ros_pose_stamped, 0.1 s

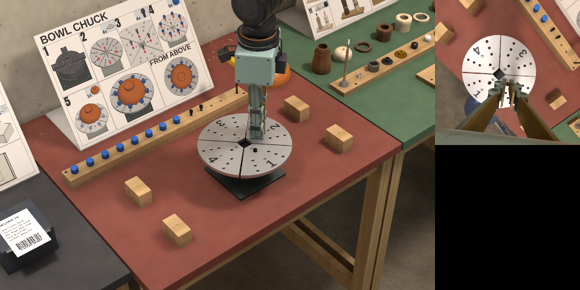R 582 308 119, -1 0 -100, 77 -64 0, 9. Camera -531 977 1192, 67 -34 -65, -47 -88 -3
pose: {position: {x: 0.5823, y: 0.3081, z: 0.1193}, orientation: {x: -0.907, y: -0.422, z: 0.003, w: 0.000}}
gripper: {position: 0.0087}

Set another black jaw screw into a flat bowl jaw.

pose: {position: {x: 0.5823, y: 0.3081, z: 0.1193}, orientation: {x: -0.928, y: -0.372, z: 0.002, w: -0.001}}
gripper: {position: 0.0078}
